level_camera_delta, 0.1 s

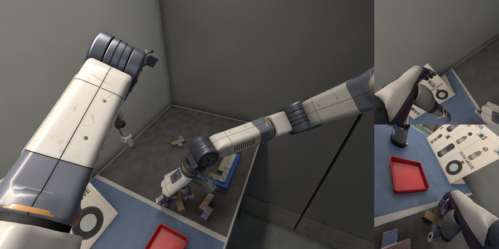R -73 602 359, 0 100 0, -96 0 -27, 31, tips 16 15 107, 16 78 108, 6 44 74, -10 40 66, -22 39 60. L -197 291 346, 0 100 0, 89 0 -46, 96, tips 15 12 123, 21 -106 124, 4 -106 125, -13 -107 122, -28 -104 102. Base. Camera 1481, -4 60 80, 100 6 0

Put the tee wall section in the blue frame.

R501509499500500500499t499500500i500500500m500500499r500500500l501499499 L500500500 B500500500
